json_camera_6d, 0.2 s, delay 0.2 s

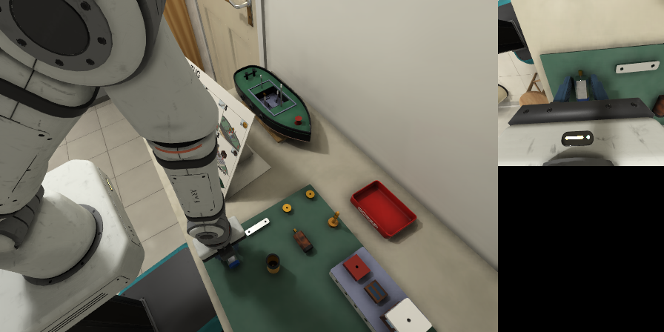R -58 222 647, 10 56 82, 86 -46 21, 37. Base. Camera 675, -10 -56 -82
{"arm": {"position": [-0.058, 0.222, 0.647], "rotation": [-0.495, -0.689, 0.530, 0.864, -0.457, 0.212], "gripper": 0.037}, "base": [0.000, 0.000, 0.000]}

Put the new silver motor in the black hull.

{"arm": {"position": [-0.058, 0.221, 0.646], "rotation": [-0.495, -0.688, 0.530, 0.864, -0.457, 0.212], "gripper": 0.017}, "base": [0.000, 0.000, 0.000]}
